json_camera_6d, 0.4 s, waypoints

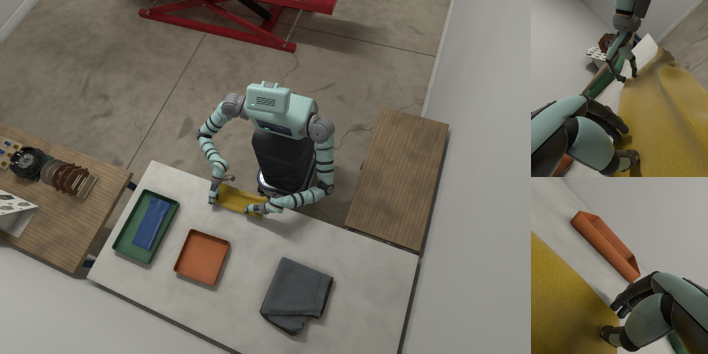R -278 130 1661, -4 62 78, -44 69 -57, 20, tips 13 24 104, 18 57 105, 3 57 105. L -79 182 1619, -23 35 91, 97 9 21, 22, tips 13 -22 104, 18 -57 105, 4 -57 105. Base. Camera 1580, -10 -36 -93
{"right": {"position": [-0.278, 0.130, 1.661], "rotation": [0.898, 0.368, -0.240, -0.437, 0.694, -0.572], "gripper": 0.020, "thumb": [0.013, 0.024, 0.104], "index": [0.018, 0.057, 0.105], "middle": [0.003, 0.057, 0.105]}, "left": {"position": [-0.079, 0.182, 1.619], "rotation": [0.006, -0.932, 0.362, 0.974, 0.088, 0.209], "gripper": 0.022, "thumb": [0.013, -0.022, 0.104], "index": [0.018, -0.057, 0.105], "middle": [0.004, -0.057, 0.105]}, "base": [0.000, 0.000, 0.000]}

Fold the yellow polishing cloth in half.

{"right": {"position": [-0.272, 0.118, 1.667], "rotation": [0.898, 0.369, -0.239, -0.438, 0.696, -0.569], "gripper": 0.028, "thumb": [0.013, 0.016, 0.106], "index": [0.018, 0.056, 0.105], "middle": [0.003, 0.057, 0.105]}, "left": {"position": [-0.075, 0.171, 1.625], "rotation": [0.007, -0.933, 0.361, 0.974, 0.088, 0.208], "gripper": 0.027, "thumb": [0.014, -0.018, 0.105], "index": [0.018, -0.057, 0.105], "middle": [0.004, -0.057, 0.105]}, "base": [0.000, 0.000, 0.000]}
